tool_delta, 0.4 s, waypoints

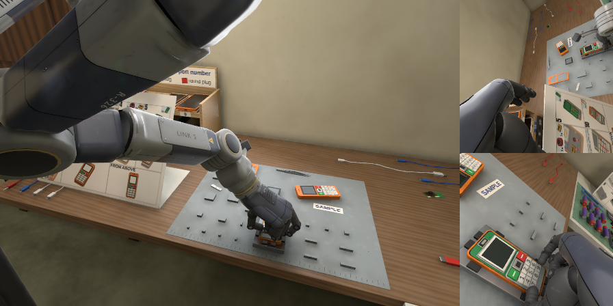R 96 449 422, 1 100 0, 96 -1 -27, 22, tips 17 21 106, 17 71 108, 6 45 64, -10 41 58, -22 41 52. L -254 142 675, 0 100 0, -99 0 -14, 96, tips 15 12 123, 21 -106 124, 4 -106 125, -13 -107 122, -28 -104 102. Base. Camera 1294, 0 49 87, 100 -1 0

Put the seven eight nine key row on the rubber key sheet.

R500500497500500500504t500497501i500503500m500499502r500500501l500500501 L500500500500500500500 B500500500
